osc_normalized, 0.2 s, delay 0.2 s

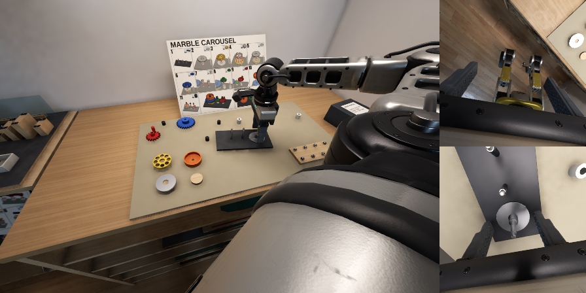R 309 -471 848, 0 0 -100, 74 -67 0, 68. L 317 128 1114, 0 0 -100, 0 -100 0, 110. Base. Head -46 46. Camera 96 -58 1229, 49 -50 -72, -72 -70 0

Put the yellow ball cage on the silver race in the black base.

[0.096, 0.197, 0.088, 0.000, 0.000, 0.000, -0.23, 0.000, 0.000, 0.000, 0.000, 0.000, 0.000, -1.00, 0.000, 0.000, 0.000, 0.000, 0.000]
